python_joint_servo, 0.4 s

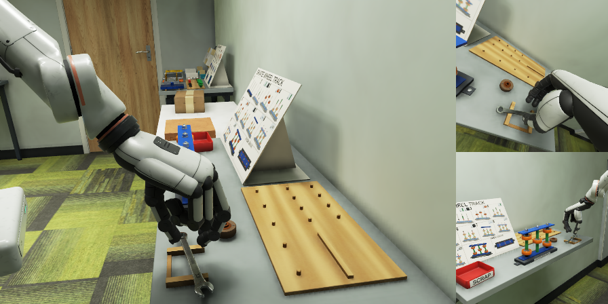R joints 46 1 127 35 21 -59, 470 -333 871, 3 -2 -100, 89 -46 4, 28, tips 22 42 176, 33 91 178, 9 90 178, -14 58 94, -31 56 85. Torso joints 406. Base. Camera 313 -785 1192, 43 83 -35, 88 -47 -2
arm.servo_j([0.807, 0.023, 2.212, 0.606, 0.370, -1.024])
arm.gripper.move(0.028)
arm.move_thumb(0.022, 0.042, 0.176)
arm.move_index(0.033, 0.091, 0.178)
arm.move_middle(0.009, 0.090, 0.178)
arm.move_ring(-0.014, 0.058, 0.094)
arm.move_little(-0.031, 0.056, 0.085)
torso.move(0.406)
base.move(0.000, 0.000, 0.000)

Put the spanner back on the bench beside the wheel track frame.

arm.servo_j([0.886, 0.097, 2.133, 0.749, 0.620, -1.552])
arm.move_thumb(0.022, 0.041, 0.176)
arm.move_little(-0.030, 0.056, 0.085)
